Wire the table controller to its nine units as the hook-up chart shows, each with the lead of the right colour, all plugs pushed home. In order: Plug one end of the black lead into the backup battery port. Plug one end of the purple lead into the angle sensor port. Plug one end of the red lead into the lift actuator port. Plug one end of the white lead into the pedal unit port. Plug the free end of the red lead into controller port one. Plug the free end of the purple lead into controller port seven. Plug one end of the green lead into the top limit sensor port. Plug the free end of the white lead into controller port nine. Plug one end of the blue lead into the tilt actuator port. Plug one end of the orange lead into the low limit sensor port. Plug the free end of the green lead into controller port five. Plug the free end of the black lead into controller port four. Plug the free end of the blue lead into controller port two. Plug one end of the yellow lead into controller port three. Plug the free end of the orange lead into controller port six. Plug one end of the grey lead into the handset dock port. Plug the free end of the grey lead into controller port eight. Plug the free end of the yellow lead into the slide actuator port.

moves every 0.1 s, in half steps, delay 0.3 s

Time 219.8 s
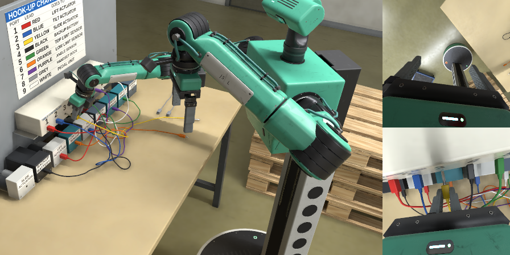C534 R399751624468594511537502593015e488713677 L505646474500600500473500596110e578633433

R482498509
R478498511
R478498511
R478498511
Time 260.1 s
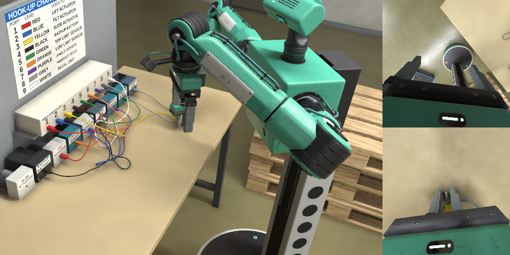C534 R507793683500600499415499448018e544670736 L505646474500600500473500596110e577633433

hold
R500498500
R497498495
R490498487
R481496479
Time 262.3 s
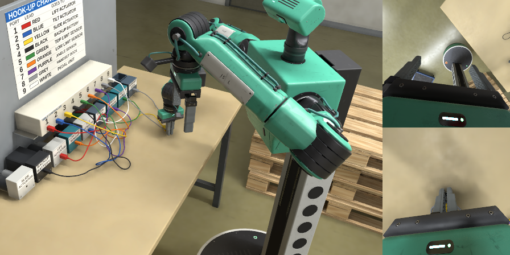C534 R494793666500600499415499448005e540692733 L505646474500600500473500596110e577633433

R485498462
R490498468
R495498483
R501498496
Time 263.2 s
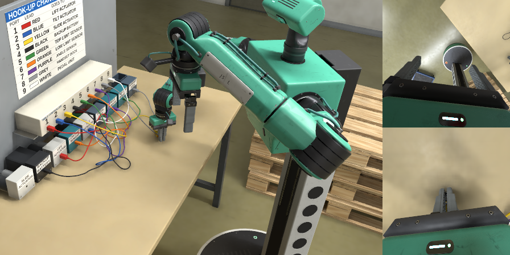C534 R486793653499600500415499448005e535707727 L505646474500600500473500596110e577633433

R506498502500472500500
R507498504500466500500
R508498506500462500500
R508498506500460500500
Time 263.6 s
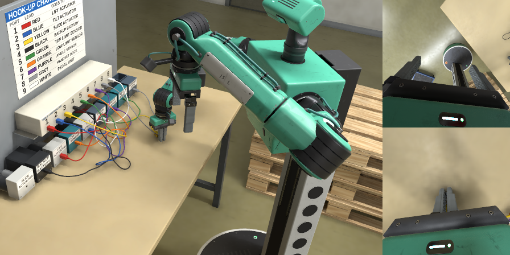C534 R487793654500600500423500437005e535706727 L505646474500600500473500596110e577633433

R506498505500460500500
R503498505500460500500
R505498507499460502500
R505500507499460502500
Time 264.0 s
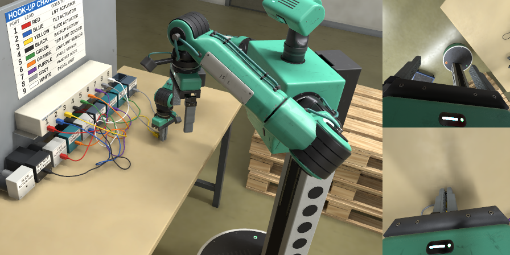C534 R488793655500600500442500419005e535704728 L505646474500600500473500596110e577633433

R504500508500460500500
R502498507500460500500
R502498507500462500500
R505498507500464500500
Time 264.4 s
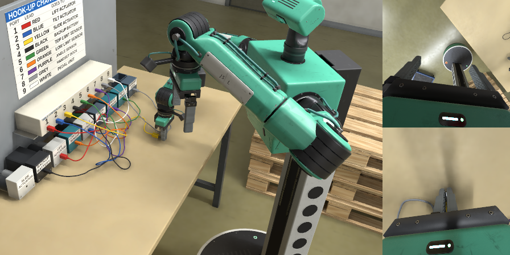C534 R488793656499600500470499405005e535702729 L505646474500600500473500596110e577633433

R503498505500470500500
R502498504500478500500
R500498503500488500500
hold
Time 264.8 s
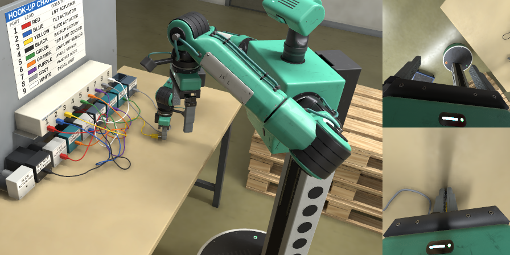C534 R489793658500600500500500400005e536700729 L505646474500600500473500596110e577633433

hold
hold
R512498492
R523498485500502500500
R532498477500512500500
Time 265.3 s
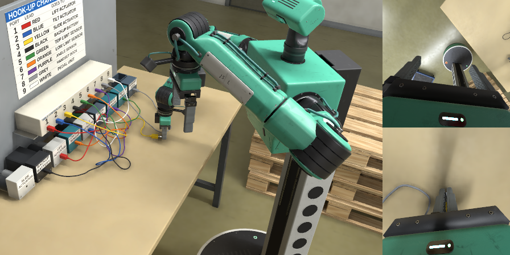C534 R489793658500600500506500400005e536700729 L505646474500600500473500596110e577633433

R538498469500524500500
R539498465502534501500
R536496465500538500500
R533498465500540500500
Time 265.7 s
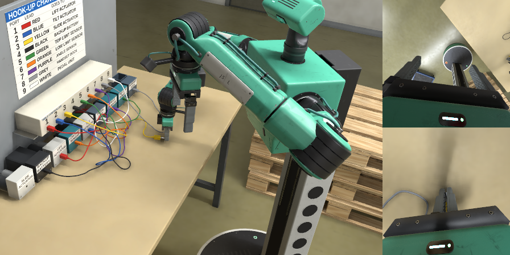C534 R493793655500600500502500400005e536701729 L505646474500600500473500596110e577633433

R530500463500540500500
R529498462500538500500
R524498461500538500500
R523498459500538500500e491536480
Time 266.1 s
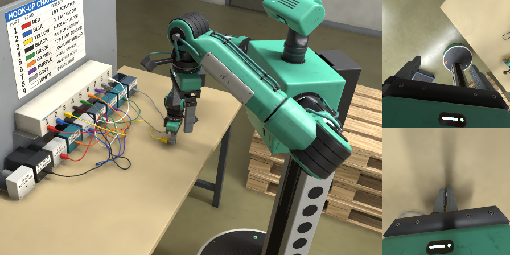C534 R501793646500600500470500405005e536708727 L505646474500600500473500596110e577633433

R522500461500534500500
R518500466500524500500
R514498473500512500527
R509498486
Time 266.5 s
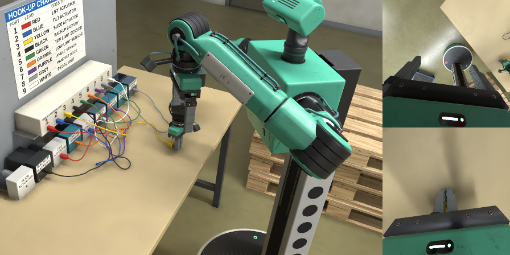C534 R506793638500600500446500416005e535714724 L505646474500600500473500596110e577633433

hold
hold
R502496501
R502480501
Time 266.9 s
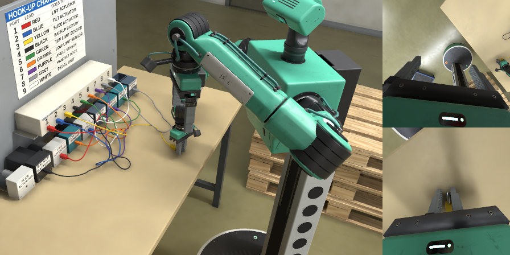C534 R508793632499600500437499423032e534720720 L505646474500600500473500596110e577632433

R500464503497500497500
R494458508490500487500
R484458513482500478500
R475470521479500472500
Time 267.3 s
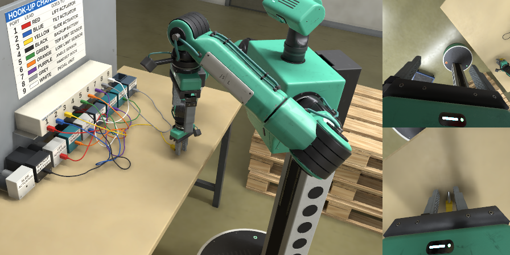C534 R508791633500600500437500422032e534719721 L505646474500600500473500596110e577632433

R470482524479500472500
R471488523481502479500
R478492518486502486500
R492496509494500492500
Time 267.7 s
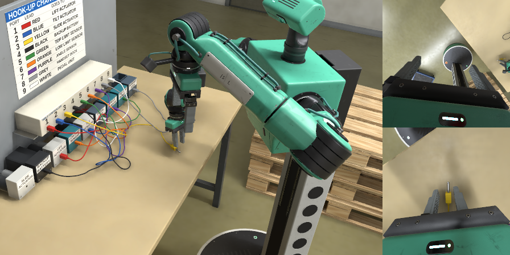C534 R505783635514598489437500422032e533709725 L505646474500600500473500596110e578632433

R499498504
R502500501500500500500
hold
hold
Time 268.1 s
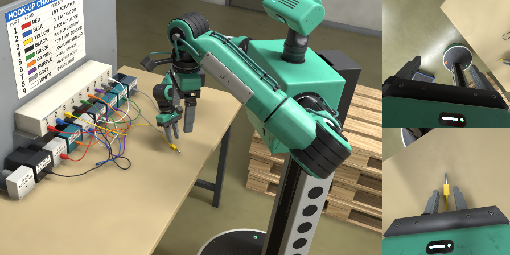C534 R500782639526594478437499423032e534704727 L505646474500600500473500596110e578632433

R502508501500504500500
R502518501500510500500
R502524501500514500500
R502526501500514500500
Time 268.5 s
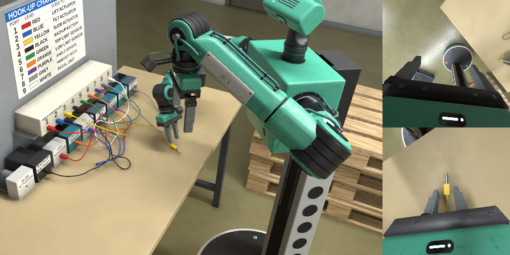C534 R500782639526594478436499423032e534704727 L505646474500600500473500596110e578632433

R502528501500514500500
R503528500500512500500
R503522500
R501514498
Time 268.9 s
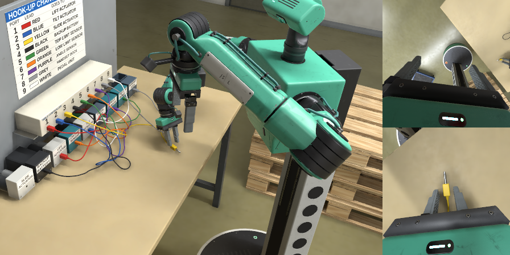C534 R500789640524594475428500431032e535706727 L505646474500600500473500596110e578632433

R500506500
R502500501
hold
R503498500500500500468
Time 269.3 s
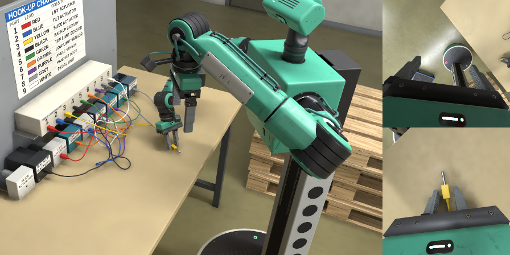C534 R500792639523594474426500433032e536708726 L505646474500600500473500596110e578632433

hold
hold
hold
R502496501
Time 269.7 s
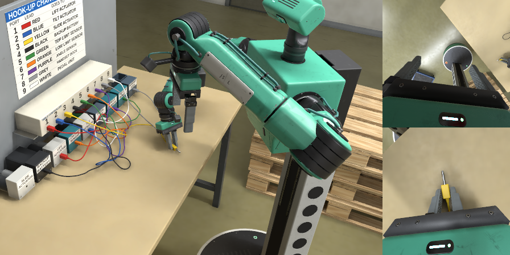C534 R500792640523594474426500433015e536708726 L505646474500600500473500596110e577632433

R502478501
R501460498
R501450498
R503448500
R502466501
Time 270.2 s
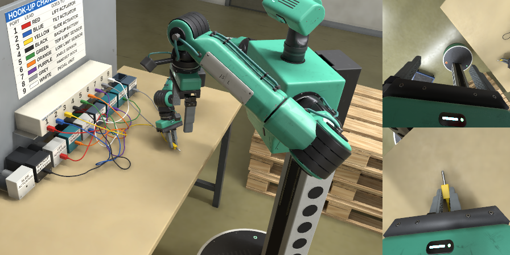C534 R500789640523594474426500433015e536707727 L504646474500600500473500596110e577632433

hold
hold
hold
hold
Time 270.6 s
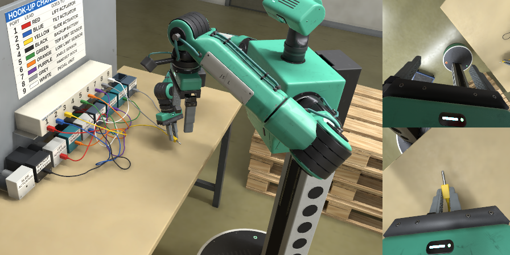C534 R500781640523594474426500433015e536702729 L505646474500600500473500596110e578632433

hold
R514496483502504501500
R528494466502512501500
R536492452500524500500
R540488445497536500500
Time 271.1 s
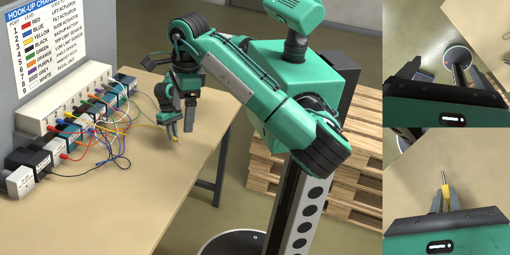C534 R500781639523594474426500433015e536702729 L505646474500600500473500596110e577632433

R536488444499544502500
R528488443500546500500
R517484441500546500500
R506482443500546500500
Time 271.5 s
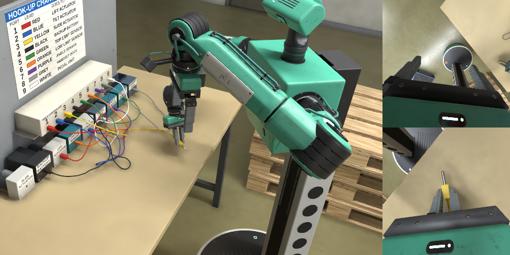C534 R508779628516594470413499451015e536705728 L505646474500600500473500596110e577632433

R497482443500546500500
R488482441500546500500
R482480444500546500500
R480480445500546500500
